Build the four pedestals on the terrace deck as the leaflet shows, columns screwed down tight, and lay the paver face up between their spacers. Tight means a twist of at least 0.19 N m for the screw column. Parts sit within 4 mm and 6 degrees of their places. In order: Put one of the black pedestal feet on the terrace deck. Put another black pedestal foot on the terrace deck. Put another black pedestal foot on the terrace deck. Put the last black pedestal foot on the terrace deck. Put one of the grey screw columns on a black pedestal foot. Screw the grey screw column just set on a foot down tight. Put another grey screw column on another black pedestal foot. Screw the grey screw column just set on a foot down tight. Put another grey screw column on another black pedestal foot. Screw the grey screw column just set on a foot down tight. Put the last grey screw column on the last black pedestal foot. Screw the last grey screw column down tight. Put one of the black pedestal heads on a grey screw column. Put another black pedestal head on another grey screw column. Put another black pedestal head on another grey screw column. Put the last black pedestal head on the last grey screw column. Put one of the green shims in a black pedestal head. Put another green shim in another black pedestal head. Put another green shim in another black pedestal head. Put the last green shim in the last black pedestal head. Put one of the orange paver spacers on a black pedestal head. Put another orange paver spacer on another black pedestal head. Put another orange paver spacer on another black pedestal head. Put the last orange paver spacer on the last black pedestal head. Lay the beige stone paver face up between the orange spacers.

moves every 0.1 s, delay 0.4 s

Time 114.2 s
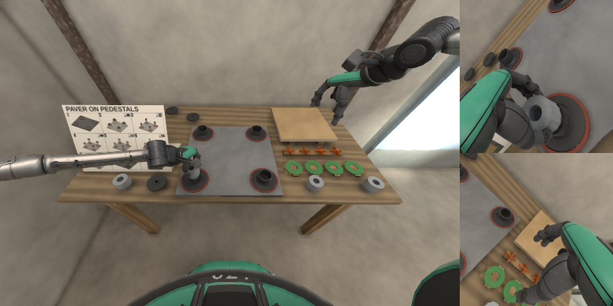C548 R571563355500600500483500599084t515497625i524596626m506597625r490540566l479540559e615499258 L462623347500600500468500405049t514491624i524427625m507425625r489457556l478458550e386542281 E500545

L499503499499515500500
L499503499499512500500
L500503500500508500500
L500503500500504500500t501464493m500515496e502496503
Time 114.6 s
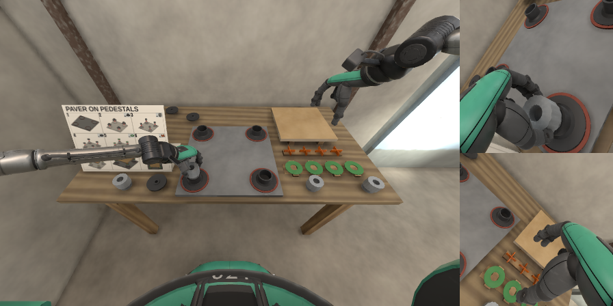C548 R571563355500600500483500599084t515497625i524596626m506597625r490540566l479540559e615499258 L462623346500600500442500418050t516491624i524427625m507426625r489457556l478458550e385539281 E500545

L499503500500502500500
hold
hold
L499503499500503500500t500464493
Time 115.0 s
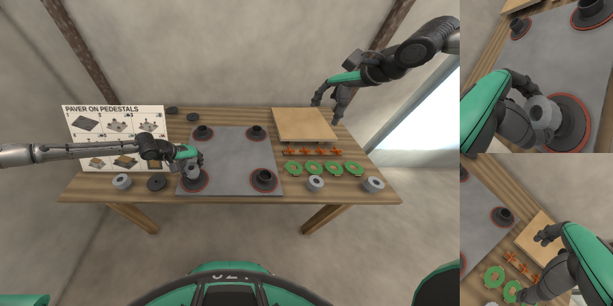C548 R571563355500600500483500599084t515497625i524596626m506597625r490540566l479540559e615499258 L462623346500600500429500429050t517491624i523427625m506426625r489457556l478458550e386536282 E500545

L499503499500506500500
L499503499499509500500
L499504500499513501500
L499504500500516501500
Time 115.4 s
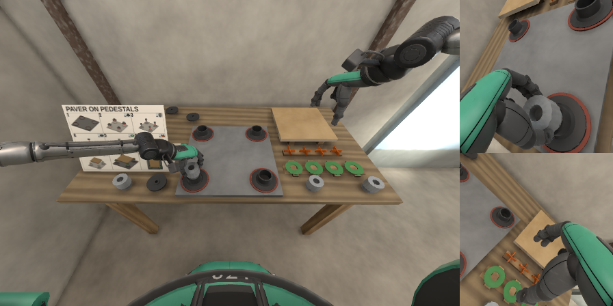C548 R571563355500600500483500599084t515497625i524596626m506597625r490540566l479540559e615499258 L462623346500600500428500431050t517491624i523427625m507426625r489457556l478458550e386535282 E500545

L499504500500518500500
L499504500500519500500
L499504499500519500500
L499504499500519500500
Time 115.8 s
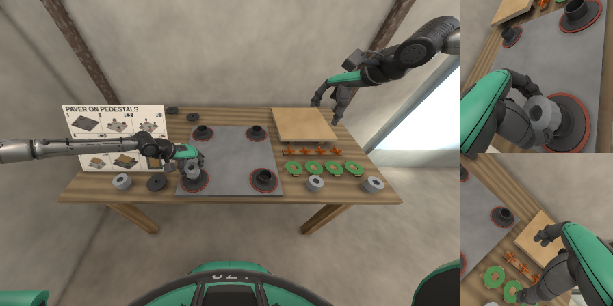C548 R571563355500600500483500599084t515497625i524596626m506597625r490540566l479540559e615499258 L462623346500600500420500440050t515491624i523427625m507426625r489457556l478458550e387535283 E500545

L500504499499520500500
L500503499499520500500e509507508
L500503500500519500500
L500503500500519500500
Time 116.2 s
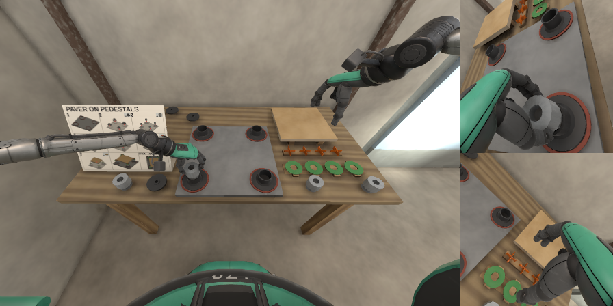C548 R571563355500600500483500599084t515497625i524596626m506597625r490540566l479540559e615499258 L462623346500600501407500463050t515491624i523427625m507426625r489457556l478458550e388538284 E500545

L499503499500519500500
L499503499500520500500
L499503499500520500500t500464493
L499503499500519500500
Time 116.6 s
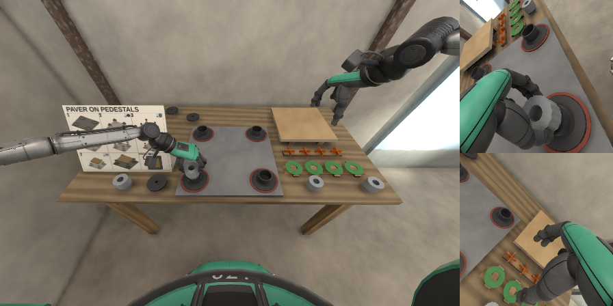C548 R571563355500600500483500599084t515497625i524596626m506597625r490540566l479540559e615499258 L462623345500600500400500491050t515491624i523427625m507426625r489457556l478458550e391541286 E500545

L499503499499519500500e514502512
L499503499499519500500
L500503500500519501500
L500503500500520501500
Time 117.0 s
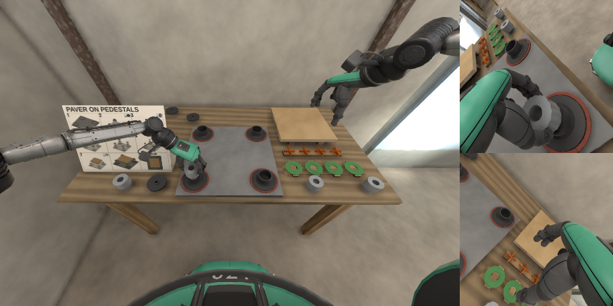C548 R571563355500600500483500599084t515497625i524596626m506597625r490540566l479540559e615499258 L461623345500600501402500519049t515491624i523427625m507426625r489457556l478458550e395544289 E500545

L500503500500520500500
L500503500500519500500
L500503500500519500500
L500503500500519500500e518500510
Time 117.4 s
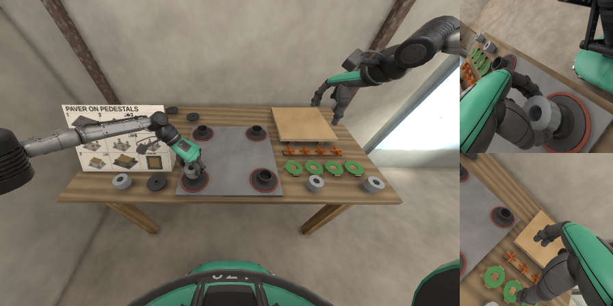C548 R571563355500600500483500599084t515497625i524596626m506597625r490540566l479540559e615499258 L461623344500600500410500544049t514491624i523427625m507425625r489457556l478458550e400545293 E500545

L500503500500519500500
L500503500500518501500
L500503500500516501500
L500502500500512500500
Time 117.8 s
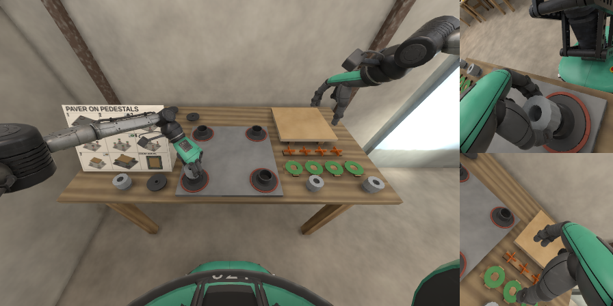C548 R571563355500600500483500599084t515497625i524596626m506597625r490540566l479540559e615499258 L461623344501600500426500567049t514491624i523427625m507425625r489457556l478458550e406546297 E500545

L501502500500508500500
hold
L501502500500502500500
hold
